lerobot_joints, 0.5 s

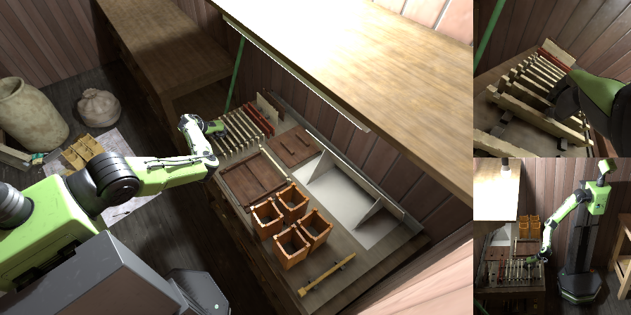R joints 5 46 70 -80 93, 383 -636 60, -1 -15 -99, -15 -98 15, 13, tips 15 33 125, 24 61 126, 7 61 125, -10 40 65. Torso joints 828. Base. Camera -410 -217 1054, 51 -32 -80, -62 -78 -8
{"j1.pos": 5.4, "j2.pos": 45.9, "j3.pos": 70.4, "j4.pos": -79.8, "j5.pos": 92.6, "grip.pos": 13, "thumb_x.pos": 15.3, "thumb_y.pos": 33.4, "thumb_z.pos": 124.6, "index_x.pos": 23.7, "index_y.pos": 61.3, "index_z.pos": 125.7, "middle_x.pos": 6.7, "middle_y.pos": 60.8, "middle_z.pos": 125.5, "ring_x.pos": -10.3, "ring_y.pos": 39.7, "ring_z.pos": 65.4, "t1.pos": 827.6, "forward.pos": 0.0, "left.pos": 0.0, "turn_left.pos": 0.0}

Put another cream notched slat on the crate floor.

{"j1.pos": 5.4, "j2.pos": 45.9, "j3.pos": 70.2, "j4.pos": -79.6, "j5.pos": 92.5, "grip.pos": 0, "thumb_x.pos": 15.3, "thumb_y.pos": 36.4, "thumb_z.pos": 124.7, "index_x.pos": 23.8, "index_y.pos": 50.9, "index_z.pos": 126.0, "middle_x.pos": 5.8, "middle_y.pos": 56.9, "middle_z.pos": 125.7, "ring_x.pos": -10.3, "ring_y.pos": 40.1, "ring_z.pos": 65.2, "t1.pos": 827.5, "forward.pos": 0.0, "left.pos": 0.0, "turn_left.pos": 0.0}
